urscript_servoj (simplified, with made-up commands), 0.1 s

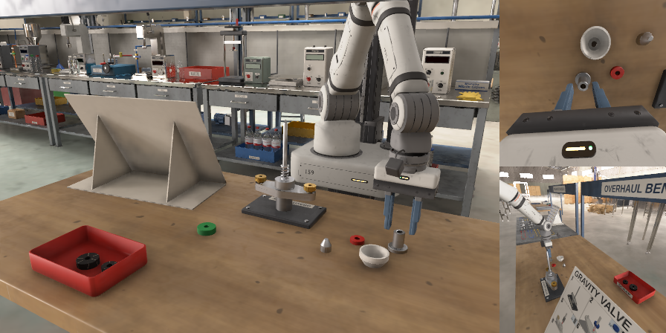R joints -34 34 104 0 42 33, 502 294 56, 0 0 -100, 1 -100 0, 36. Torso joints 505. Base. Camera 1275 421 420, -81 -50 -31, -52 85 -1
servoj([-0.5887, 0.5880, 1.8136, -0.0074, 0.7400, 0.5837])
rq_move(171)
set_torso([0.505])
set_base([0.000, 0.000, 0.0000])

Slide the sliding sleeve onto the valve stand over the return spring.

servoj([-0.5878, 0.6023, 1.8181, -0.0077, 0.7210, 0.5832])
set_base([0.000, 0.000, -0.0003])
